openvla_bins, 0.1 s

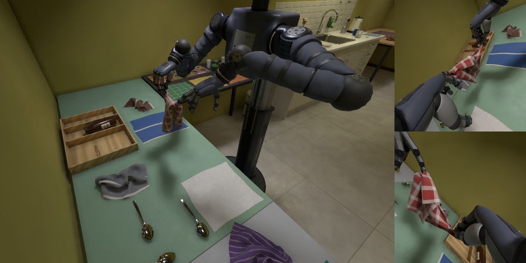R -158 -188 895, -19 88 43, -64 22 -73, 0, tips 13 42 125, 20 51 126, 3 51 126, -12 47 122, -28 49 109. L 26 -91 734, -3 79 61, 100 5 -2, 96, tips 15 -6 124, 21 -87 126, 6 -148 107, -13 -88 122, -27 -89 109. Base. Camera 732, 2 -79 -61

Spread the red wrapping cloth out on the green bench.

128 129 129 128 128 128 0 128 128 128 128 128 128 128 128 128 128 128 128 128 128 128 130 129 126 129 136 137 254 128 128 128 128 128 128 128 128 128 128 128 128 128 128 128 128 128 128
